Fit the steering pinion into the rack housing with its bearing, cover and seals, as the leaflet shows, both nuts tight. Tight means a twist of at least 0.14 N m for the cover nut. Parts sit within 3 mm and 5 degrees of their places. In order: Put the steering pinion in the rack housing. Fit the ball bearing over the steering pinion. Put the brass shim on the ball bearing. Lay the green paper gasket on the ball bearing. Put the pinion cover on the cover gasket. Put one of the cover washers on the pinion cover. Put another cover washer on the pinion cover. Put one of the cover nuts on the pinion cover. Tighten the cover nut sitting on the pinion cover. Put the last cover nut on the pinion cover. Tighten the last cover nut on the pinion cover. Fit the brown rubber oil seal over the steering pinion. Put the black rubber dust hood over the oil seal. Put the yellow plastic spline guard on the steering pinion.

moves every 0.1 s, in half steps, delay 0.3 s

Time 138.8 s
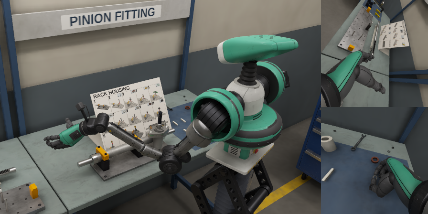C529 R583774726463590478448500585003t518533606i518559608m506543572r490540564l479539557e676688680 L417710564436530571557456569096t515512623i521394624m504394625r487393622l472396602e535729551

R501500498
R501494498
R500484500t500502499m500501499r499501499
R500476500i500497499m500501500
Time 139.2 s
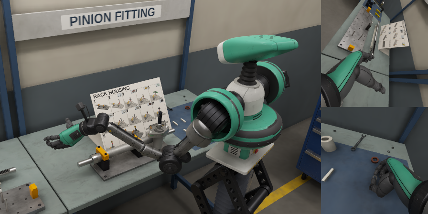C529 R583774726463590478448500585003t518533607i518558608m506543568r490541560l479540554e676688680 L417710564436530571557456569096t515512623i521394624m504394625r487393622l472396602e535729551

R491464500m500500501
R475450502500496500500r500500501l500500501
R452448489500490500500
R434458461500486500500
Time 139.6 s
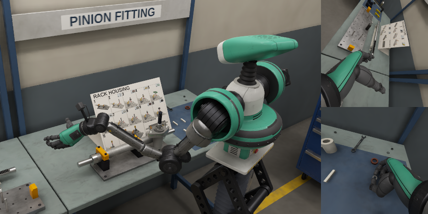C529 R583771726463590477448500585003t518533607i519558608m506544567r490541560l479540554e677686680 L417710564436530571557456569096t515512623i521394624m504394625r487393622l472396602e535729551

R429468429500486500500
R438464409500488500500e493510501
R451460399499490502500
R460458394499490502500
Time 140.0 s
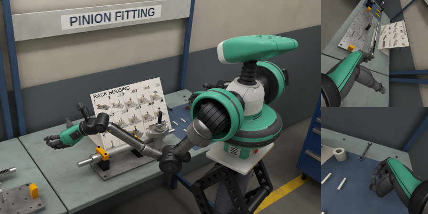C529 R572761722465590475442500582003t518533607i518558608m506544568r490541561l478540555e676685681 L417710564436530571557456569096t515512623i521394624m504394625r487393622l472396602e535729551

R461458392499490502500
R463458393500490500500
R463458393500490500500i501496498
R465458392498492499500t499504498i501495498r500500499l501500499
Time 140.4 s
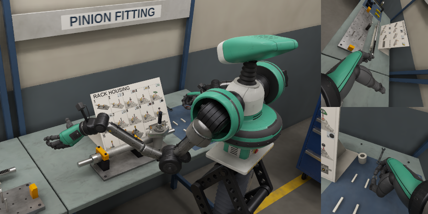C529 R562754701466590473437500577003t518533607i518558608m506544568r490541561l478540555e675687681 L417710564436530571557456569096t515512623i521394624m504394625r487393622l472396602e535729551

R466460390498492499500m500500499
R466458390500492500500
R466458390500492500500r500501499
R465458392500492500500
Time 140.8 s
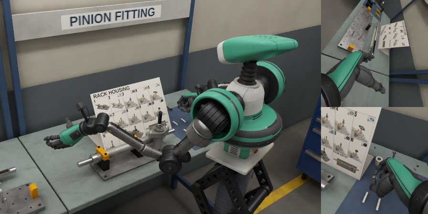C529 R555745680468590471432500574003t518533607i518558609m506544568r490541560l479540554e673694680 L417710564436530571557456569096t515512623i521394624m504394625r487393622l472396602e535729551

R465458392498492499500
R465458392500492500500
R464464394499492502500
R461472397499492502500
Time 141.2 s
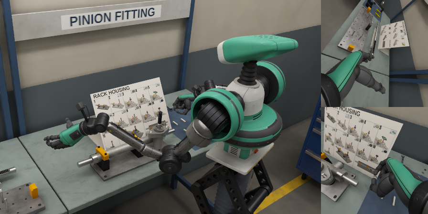C529 R547737658470590469428500570003t517533607i518558609m506544567r490542559l479540554e664707677 L417710564436530571557456569096t515512623i521394624m504394625r487393622l472396602e535729551

R459486407e407544467
R457504426t501503498e421532467
R465512451i501496498
R482508477m500500501r500499501
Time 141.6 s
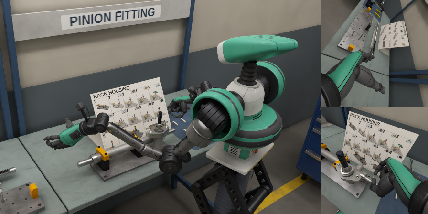C529 R539730636471590467425499566003t517533607i518558609m506544567r490542559l479540554e646719671 L417710564436530571557456569096t515512623i521394624m504394625r487393622l472396602e535729551

Rl500500501
R502500501
hold
hold
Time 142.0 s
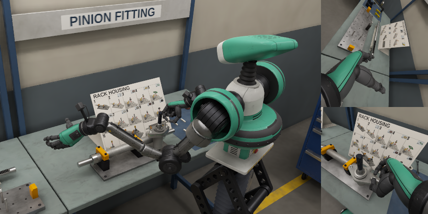C529 R533732628471590467425500566003t518533607i519558609m506544567r490541560l479540554e635724666 L416710564436530571557456569096t515512623i521394624m504394625r487393622l472396602e535729551

hold
hold
hold
R493506492
